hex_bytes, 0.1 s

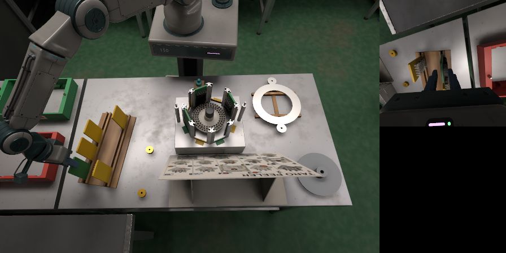R -421 728 213, 16 99 -3, -98 16 15, 26. Base. Camera 848, -2 90 43, 100 3 0

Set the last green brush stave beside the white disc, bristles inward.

80A7FE81C800800800C3F800800800
